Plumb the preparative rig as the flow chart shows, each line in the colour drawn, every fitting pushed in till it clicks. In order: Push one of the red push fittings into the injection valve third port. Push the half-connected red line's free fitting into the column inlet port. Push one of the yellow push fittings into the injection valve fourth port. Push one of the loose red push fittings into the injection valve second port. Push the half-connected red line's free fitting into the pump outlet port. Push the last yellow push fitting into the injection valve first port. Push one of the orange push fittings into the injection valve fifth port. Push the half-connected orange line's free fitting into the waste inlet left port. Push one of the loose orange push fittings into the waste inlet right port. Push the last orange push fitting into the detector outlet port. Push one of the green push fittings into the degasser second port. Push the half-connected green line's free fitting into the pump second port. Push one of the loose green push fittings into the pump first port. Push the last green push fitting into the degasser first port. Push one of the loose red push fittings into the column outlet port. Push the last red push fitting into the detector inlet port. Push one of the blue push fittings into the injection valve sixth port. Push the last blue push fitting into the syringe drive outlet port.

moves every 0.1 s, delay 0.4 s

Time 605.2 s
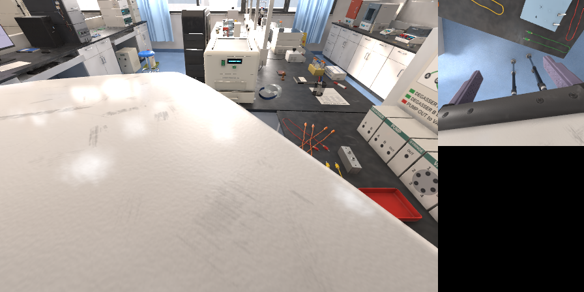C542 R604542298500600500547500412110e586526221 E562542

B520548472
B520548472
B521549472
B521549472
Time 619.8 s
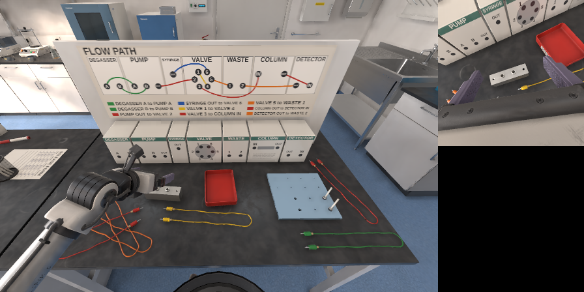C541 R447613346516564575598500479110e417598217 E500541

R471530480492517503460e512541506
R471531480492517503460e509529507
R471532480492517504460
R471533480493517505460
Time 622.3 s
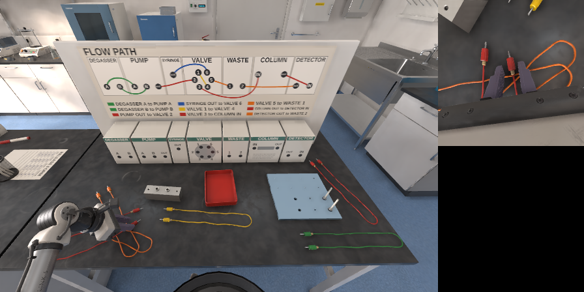C541 R419662327537586534567500426026e424620221 E500541

R500500500500500500474
hold
hold
hold
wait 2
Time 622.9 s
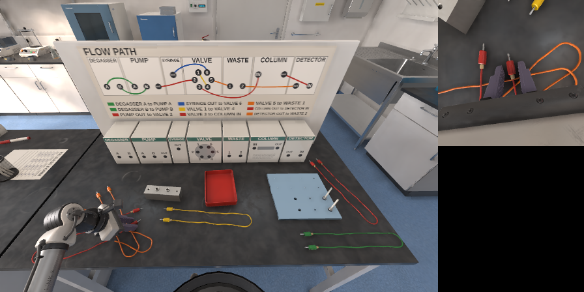C541 R420663327537586534567500426025e424621221 E500541

R500498500
R500492500
R500485500e495490500
R500479500
R500475500
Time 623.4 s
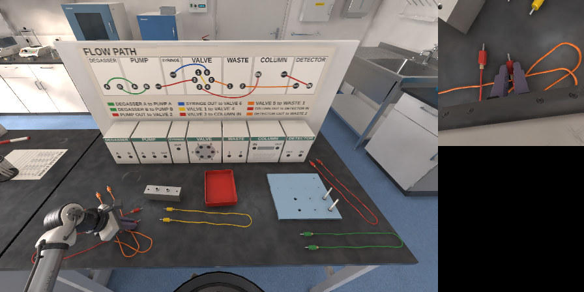C541 R420663327537586534567500426011e424621221 E500541

R500475500
R500479500
R500487500
hold
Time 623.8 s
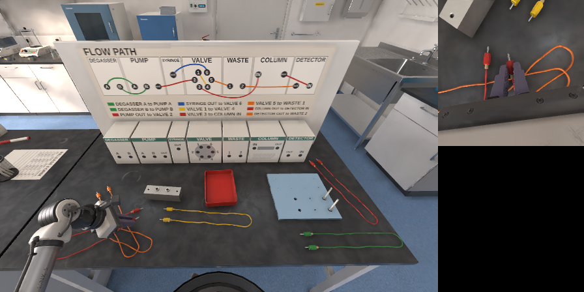C541 R420656327537586534567500426011e422617221 E500541

hold
hold
R500486500501501499500
R499470500502502497500e494487501
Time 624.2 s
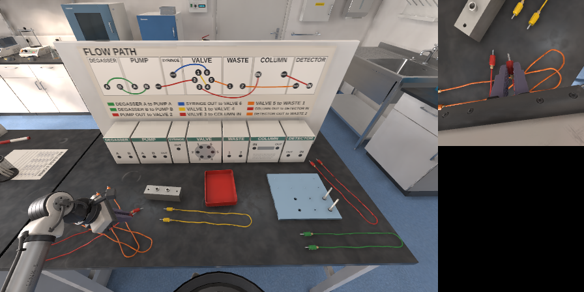C541 R420650327537586534567500426011e421615221 E500541

R499455500503503496500e492482503
R499448501504504495500e492482504
R500442501505505494500e492482506
R500440500505505493500e491479507
R500439499505504493500e491477509
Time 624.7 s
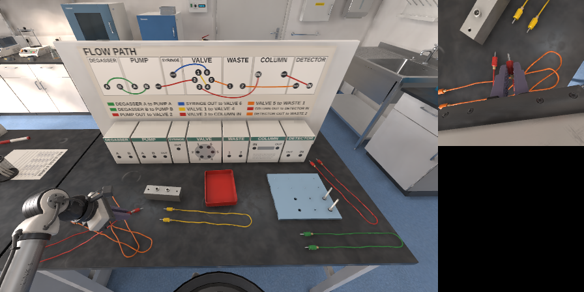C541 R420642327540585535566500425011e419610222 E500541

R500439499505504493500e492478509
R501439500505505493500e492476512
R501439500505505493500e493477512
R500439501505505493500e493474514
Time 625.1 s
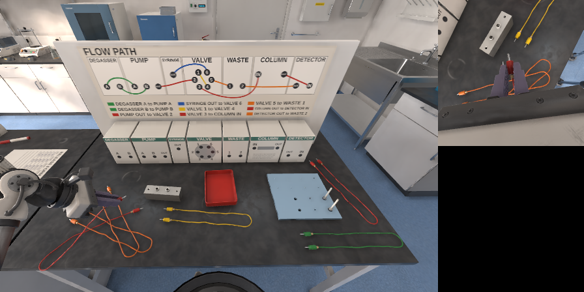C541 R420618327549579537561500421011e415602224 E500541

R500439500504504492500e494474514
R502439501504504492500e495475516
R503440501504504493500e496473516
R505440501504505493500
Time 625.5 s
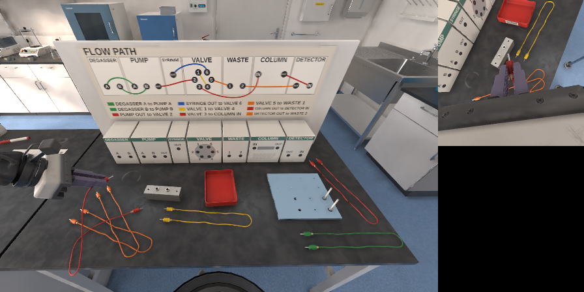C541 R420593327558571539556500417011e412592229 E500541

R507439501504505493500e498473520
R510440500504505492500e499472519
R512441500504504492500e500472518
R513440499504504492500e502471516
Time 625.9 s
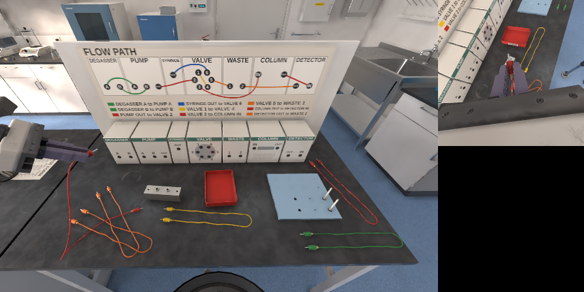C541 R421568327567563539550500414011e410581236 E500541

R514440500504505492500e503470520
R513440499504505492500e505472520
R513442499503504493500e506471521
R511452499503503494500e506475517
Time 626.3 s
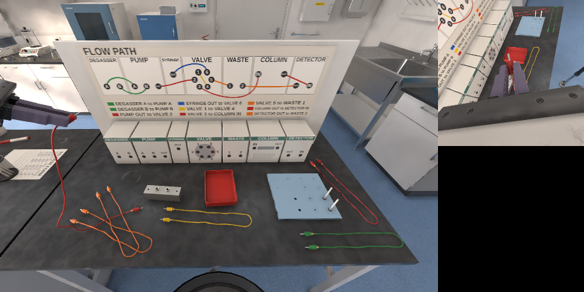C541 R425543327576553538545500410011e411569244 E500541

R509462499502503495500e506481514
R507469500502503495500e505488516
R507470500501502496500e505490520
R507471500501502496500e506492521
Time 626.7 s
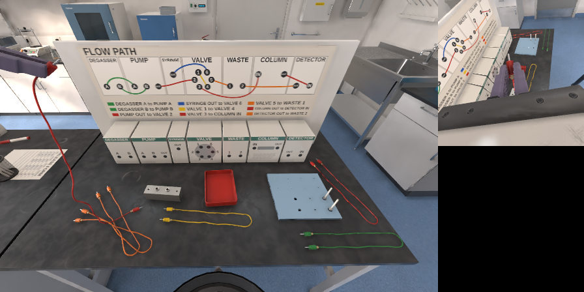C541 R430519327583543535539500408011e413557252 E500541

R508471500501502496500e507491521
R508471500502502496500e507487519
R508469500502502496500e509486519
R512464499502503495500e512484525
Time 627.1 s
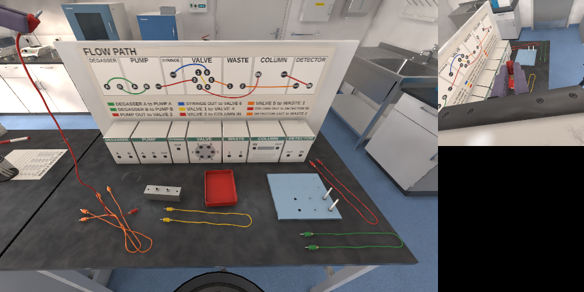C541 R433506327587537533536500407011e415552259 E500541

R519460499502504494500e514483526
R531460499502504493500e512489524
R542464498502504492500e507498522
R551474497502505492500e502513521
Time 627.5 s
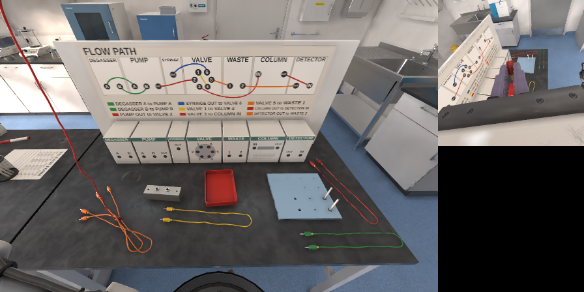C541 R436493326590532531533500405011e419546268 E500541

R555484496502505492500e499523522
R558492496502505492500e500529527
R559495495502504491500e502530528
R560497495502504491500e503526525
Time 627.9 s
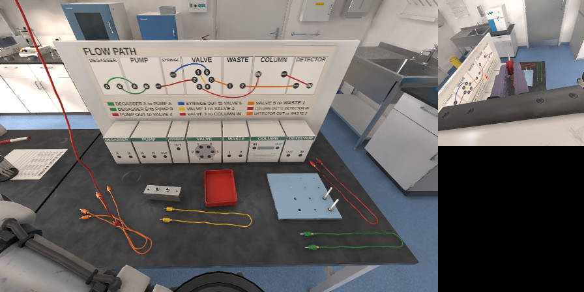C541 R450477326594522526527500404011e422545277 E500541

R559498495502505492500e504521520
R559498495501505493500e505514517
R560499496501504494500
R560499496501502496500
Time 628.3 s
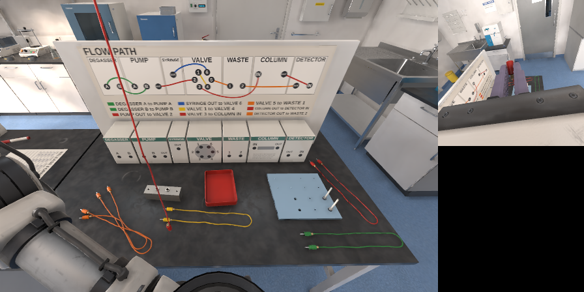C541 R474474324597510521521500402011e423555288 E500541

R560499496e509495511
R560498495500500499500e509488508
R560497495e510484507
R559497496e512482508
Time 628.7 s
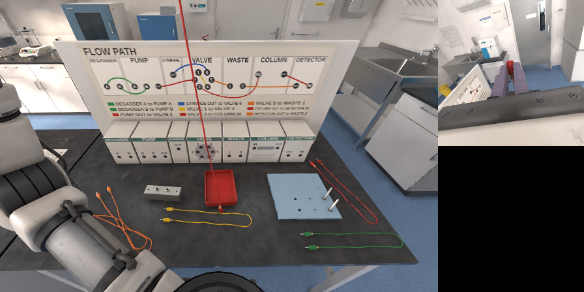C541 R498473322599501515515500401011e426559295 E500541

R556498497e514480508
R545498497e512482505
R533498497e509485503
R525498498e507489502
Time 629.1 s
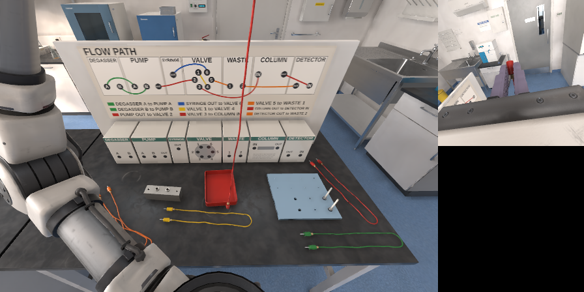C541 R523472321599500515515500401011e430553298 E500541

R523499499e507489502
R521499499e507490502
R520499498e507490502
R519499498e507490501
